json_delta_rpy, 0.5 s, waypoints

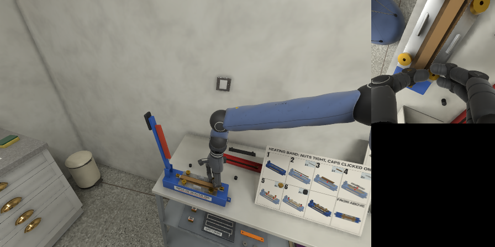R 686 -43 82, 0 0 -100, 96 28 0, 7, tips 0 -19 159, 15 4 158, -15 18 163. Camera 145 11 763, 83 14 -54, 16 -99 0

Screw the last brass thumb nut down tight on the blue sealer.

{"arm": {"position": {"x": 2.2, "y": -3.3, "z": 0.0}, "rotation": {"roll": 0.0, "pitch": 0.0, "yaw": -0.2}, "grip": 0.07, "thumb": {"thumb_x": 0.0, "thumb_y": -2.1, "thumb_z": 0.0}, "index": {"index_x": 0.0, "index_y": 2.4, "index_z": 0.1}, "middle": {"middle_x": 0.0, "middle_y": 2.0, "middle_z": 0.1}}}
